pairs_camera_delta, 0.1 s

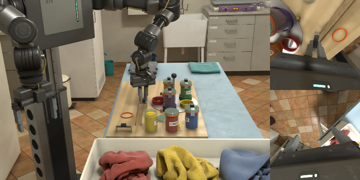R -310 99 1039, 4 93 36, 68 -29 68, 110. L 40 42 1562, 3 93 36, -95 14 -27, 15. Base. Camera 1522, -4 -93 -36

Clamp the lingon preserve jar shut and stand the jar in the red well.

R: position x=+0 y=+0 z=+0 | L: position x=+13 y=-22 z=-37 rotation rx=+0.1 ry=+0.5 rz=+0.2 grip=-8 | base forward=+0 left=+0 turn_left=+0.0
